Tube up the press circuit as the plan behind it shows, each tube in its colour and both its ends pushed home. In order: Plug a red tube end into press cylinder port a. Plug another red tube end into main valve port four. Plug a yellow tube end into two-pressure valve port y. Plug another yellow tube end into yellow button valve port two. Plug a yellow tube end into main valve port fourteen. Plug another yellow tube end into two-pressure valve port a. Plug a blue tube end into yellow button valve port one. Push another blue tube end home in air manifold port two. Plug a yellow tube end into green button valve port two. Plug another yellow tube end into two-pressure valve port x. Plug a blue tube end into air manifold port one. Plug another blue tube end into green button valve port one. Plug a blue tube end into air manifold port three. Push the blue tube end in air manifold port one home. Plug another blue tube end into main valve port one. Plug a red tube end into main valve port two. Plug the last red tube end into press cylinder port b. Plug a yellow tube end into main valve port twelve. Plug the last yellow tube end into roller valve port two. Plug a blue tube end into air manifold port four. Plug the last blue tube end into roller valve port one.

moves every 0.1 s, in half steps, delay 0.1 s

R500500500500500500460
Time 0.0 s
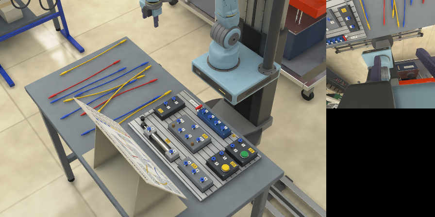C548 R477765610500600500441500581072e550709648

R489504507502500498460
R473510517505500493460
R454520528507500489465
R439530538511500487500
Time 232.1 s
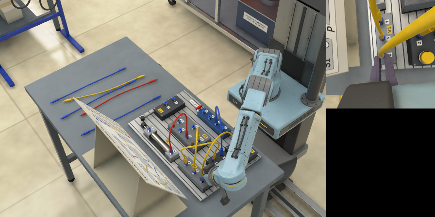C548 R516828463457577548575501566008e568766511

hold
R500504502
R500506502
R500508500
R500508500
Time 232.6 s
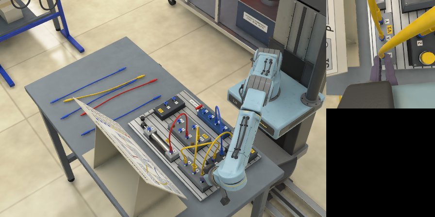C548 R516828463457577548575501566008e568766511

hold
hold
R500510500
R500516502
R500520502
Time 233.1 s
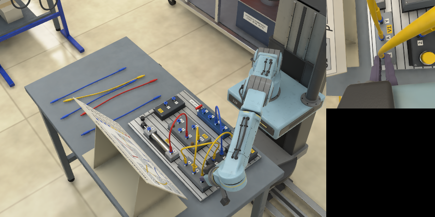C548 R516829463457577548575501566008e568767511

R500520502
R498524502
R498524504
R498520504
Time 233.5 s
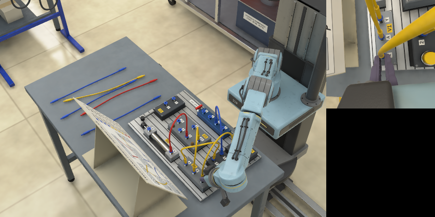C548 R516831463457576548575501566008e568767510

hold
hold
R500508502
R500500502
R500494502
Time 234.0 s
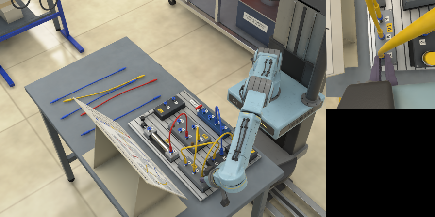C548 R516831463457576548575501566008e568767510

R500492502
R500490502
hold
hold
R502490502502502500514
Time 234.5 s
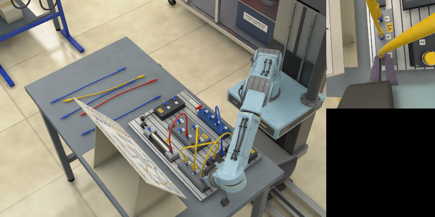C548 R516831463458577547575501566008e567767511

R502490502502502500511
hold
hold
R503492494500498500500
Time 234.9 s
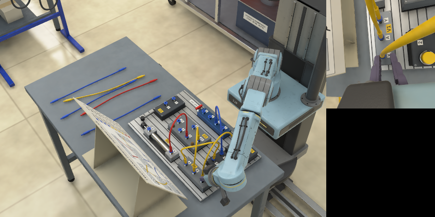C548 R516830463458577548575500566020e567767511

R510476481498498498500
R517456470496496496500
R523438466493492493500
R529424471489488487500
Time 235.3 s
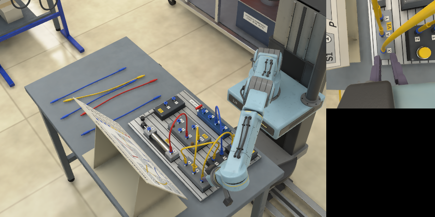C548 R518824460458579546574500567020e569767510

R530420481487486485500
R529422493484484483500e497440534
R530430499484480479500
R525440508486480479500
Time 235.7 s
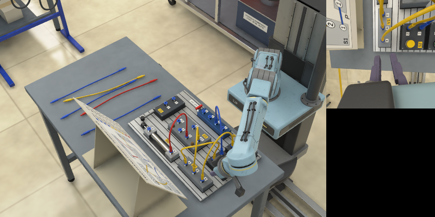C548 R525807455463587533566499575020e570758515

R523450510488480481500
R517454514488478479500
R514458519490478479500
R510460521492478479500
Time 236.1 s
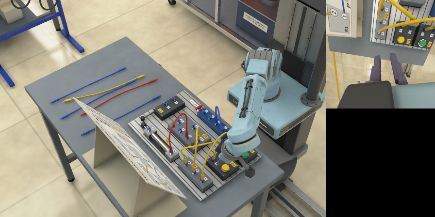C548 R530795457473594519553498585020e569746525

R510462523492476479500
R509464527494476478500
R507466531494476478500
R503468534494478480500
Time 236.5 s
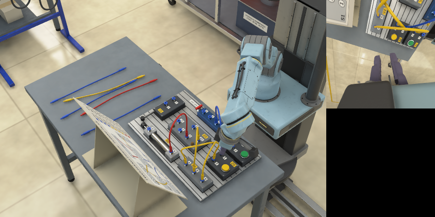C548 R532787462486599510537496593020e566737534

R501470536494478480500
R502472538494476478500
R500476540494476478500
R498480540494476478500
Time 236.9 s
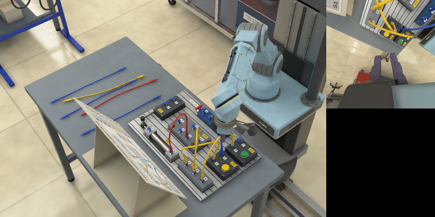C548 R533780470500600504519496598020e563731544

R496486543496476478500
R494492543498478480500
R494498545500476480500
R493500549502476478500
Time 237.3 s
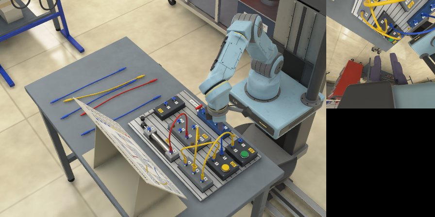C548 R532777479515599502501498600020e560728552

R489502551502476478500
R483502554504476480500
R479500560506476479500
R478500562506476481500
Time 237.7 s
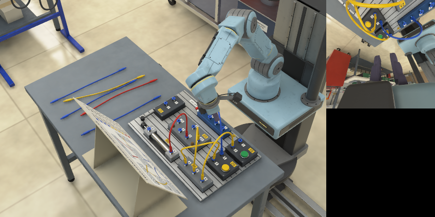C548 R530777491530595507481498598020e555727558

R476500567506474481500
R476498567506476479500
R474500567504478482500
R477502556505482486500
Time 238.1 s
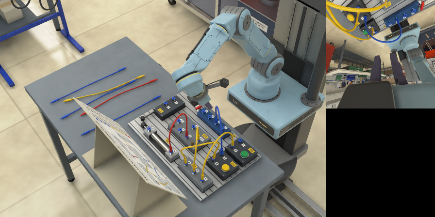C548 R524777505542589518463498593020e550728563

R484500542503486490500
R490500523503490494500e485504511
R497500510502496498500
hold
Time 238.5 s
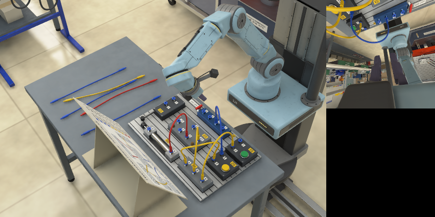C548 R521777515547585525453500588020e547728566

hold
hold
B500497500
B500489500
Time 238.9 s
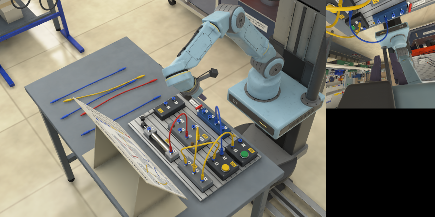C548 R521777515547585525453500588020e546728567

B500477500
B500465500
B500455500
B501448500
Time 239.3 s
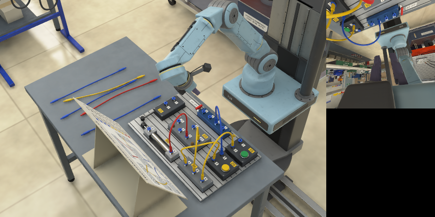C548 R514777524547585525453500588020e541728574

B501442500
B500440500
B500438501
B500439501
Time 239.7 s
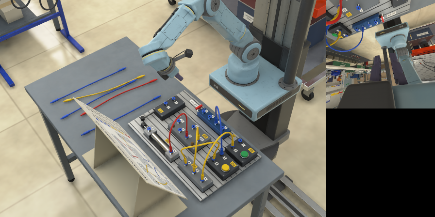C548 R497777548547585525453500588020e523728600

B501443500
B501450500
B500457500
B500467500
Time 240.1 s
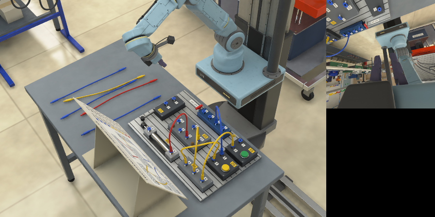C548 R484777565547585525453500588020e512728615

B500476500
R500500500 B500488500
hold
hold
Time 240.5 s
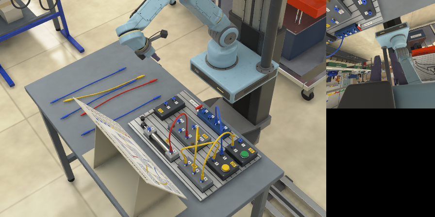C548 R479777572547585525453500588020e505728624

hold
hold
hold
R500504502
R497518508502500496500
